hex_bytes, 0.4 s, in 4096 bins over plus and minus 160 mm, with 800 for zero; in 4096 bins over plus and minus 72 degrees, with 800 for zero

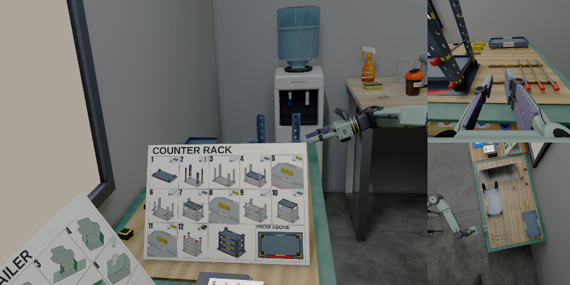R 341 523 1433, -94 32 13, 15 5 99, 24. Base. Camera 627, -2 33 94, 100 7 0

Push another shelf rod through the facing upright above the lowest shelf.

6E8B8D92B7C47EB7CDCD6800800800
